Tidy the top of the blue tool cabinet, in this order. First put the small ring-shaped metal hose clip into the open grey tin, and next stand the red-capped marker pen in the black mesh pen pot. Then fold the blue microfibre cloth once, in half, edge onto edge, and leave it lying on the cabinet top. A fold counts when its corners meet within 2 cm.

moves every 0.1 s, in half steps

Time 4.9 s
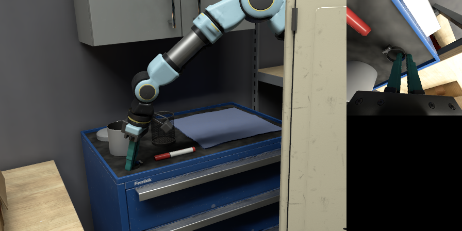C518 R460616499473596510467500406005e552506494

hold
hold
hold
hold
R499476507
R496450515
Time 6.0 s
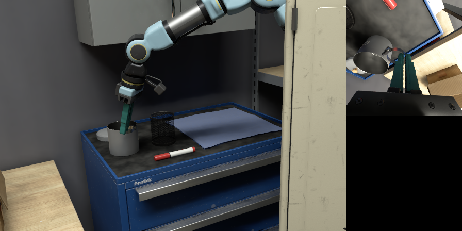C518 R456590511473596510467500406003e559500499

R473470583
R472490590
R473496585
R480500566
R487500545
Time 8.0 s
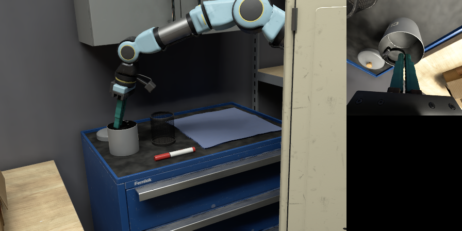C518 R449598534473596510467500406003e551514511

R502576499
R504564498
R502548499
R503534501500500500510
R503516501
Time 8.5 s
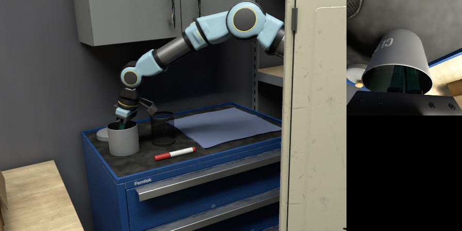C518 R449615533473596510467500406007e548520512

hold
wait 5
R501498502
hold
hold
hold
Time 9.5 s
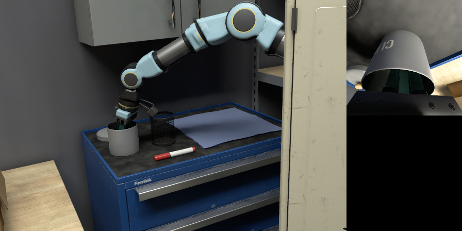C518 R449615534473596510467500406013e548520512

R502474499499498498500
R503448501500496496500
R503422501502494495500
R505410497500492491531
R512410492500490487500
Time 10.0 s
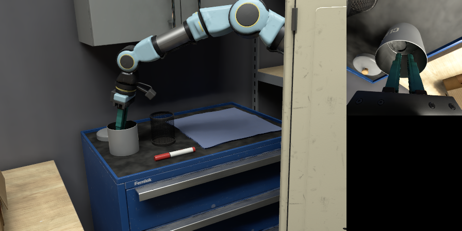C518 R449600534477597509471502404015e550517511

R522420487502486481500
R535446480502482477500
R546474475500480473500
R549492473499478471500
R551496472502478472500
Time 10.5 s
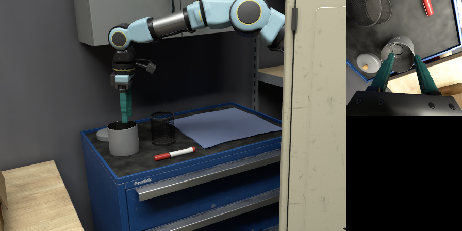C518 R459588528497600507489507401044e549515508

R551502472502478472500
R549504473502478472500e492506493
R547510474502478472500
R546516475499478471500
R543524474499478471500
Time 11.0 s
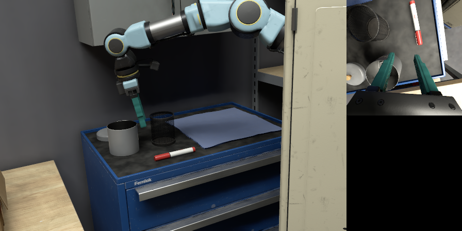C518 R472591521521597511512508401044e547516505

R540532477502478472500
R537540479502478472500
R533550481502480472500
R531552482501480475500
R529550483502480477500
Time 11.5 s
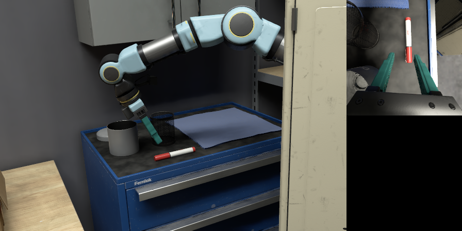C518 R481603515542589518534503406044e542523501

R523540488502484481500
R515528490500490487500
R510512497499496494500
hold
R500496500500500500500
